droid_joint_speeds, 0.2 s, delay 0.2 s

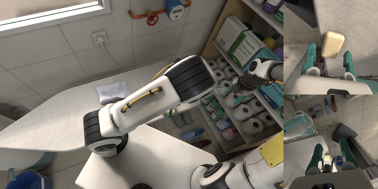R joints 30 32 30 107 -21 47 -124, 465 -213 1079, 0 0 -100, -71 -70 0, 44. L joints -51 50 -25 120 55 23 98, 356 31 924, 0 1 -100, 90 44 0, 72. Torso joints 799. Camera 2 26 1682, 43 20 -88, 42 -91 0

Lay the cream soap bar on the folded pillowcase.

[0.00, -0.01, 0.00, 0.00, 0.01, 0.01, 0.00, 0.39, 0.02, 0.03, 0.03, -0.02, 0.00, -0.02, 0.00, 0.00, -0.004]
